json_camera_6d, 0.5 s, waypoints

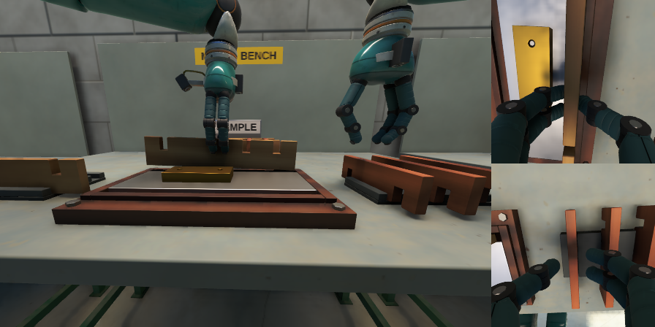R 223 -51 294, 0 98 21, 100 1 -3, 29, tips 0 -24 145, 12 22 147, -12 22 146. L -51 -37 329, -3 99 13, 3 -13 99, 8, tips 0 11 144, 12 -13 146, -12 -13 146. Base. Camera 111, 0 -98 -20
{"right": {"position": [0.223, -0.051, 0.294], "rotation": [0.029, -0.208, 0.978, 1.000, 0.006, -0.028], "gripper": 0.029, "thumb": [0.000, -0.024, 0.145], "index": [0.012, 0.022, 0.147], "middle": [-0.012, 0.022, 0.146]}, "left": {"position": [-0.051, -0.037, 0.329], "rotation": [-0.999, -0.035, 0.024, 0.028, -0.134, 0.991], "gripper": 0.008, "thumb": [0.000, 0.011, 0.144], "index": [0.012, -0.013, 0.146], "middle": [-0.012, -0.013, 0.146]}, "base": [0.000, 0.000, 0.000]}

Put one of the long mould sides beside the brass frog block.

{"right": {"position": [0.223, -0.051, 0.294], "rotation": [0.029, -0.208, 0.978, 1.000, 0.006, -0.028], "gripper": 0.029, "thumb": [0.000, -0.024, 0.146], "index": [0.012, 0.023, 0.146], "middle": [-0.012, 0.022, 0.146]}, "left": {"position": [-0.046, -0.027, 0.331], "rotation": [-0.999, -0.036, 0.025, 0.030, -0.137, 0.990], "gripper": 0.000, "thumb": [0.000, -0.015, 0.129], "index": [0.012, 0.011, 0.134], "middle": [-0.012, 0.011, 0.134]}, "base": [0.000, 0.000, 0.000]}
